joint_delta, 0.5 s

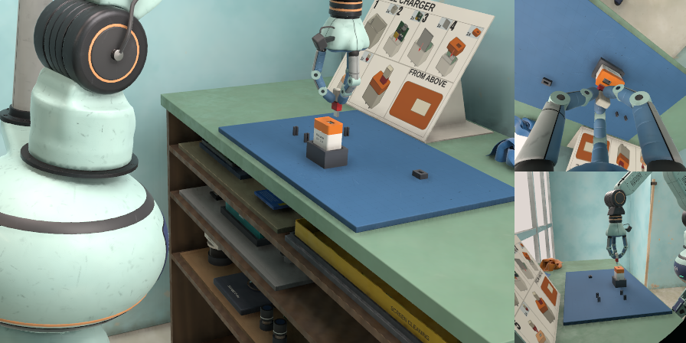R joints -21 27 97 -4 50 -71, 461 184 149, -2 -1 -100, -8 100 0, 9, tips 0 -11 145, 12 7 145, -11 6 146. Torso joints 268. Base. Camera -215 -1085 545, 35 86 -36, 93 -37 2

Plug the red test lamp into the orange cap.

R494501506507496502491t500509495i485495492m515494491
